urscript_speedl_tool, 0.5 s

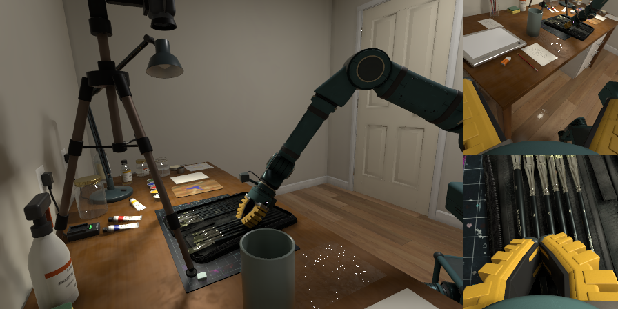R 19 342 647, -61 74 -28, -50 -8 86, 0. L 749 55 60, -86 30 42, 44 -2 90, 87. Camera 383, -1 21 98, 100 6 0

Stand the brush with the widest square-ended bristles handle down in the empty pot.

speedl(in_tool([0.011, -0.001, 0.012, 0.00, 0.00, 0.00]), a=5) # right
rq_move(255) # right
speedl(in_tool([0.000, 0.000, 0.000, 0.00, 0.00, 0.00]), a=5) # left
rq_move(1) # left
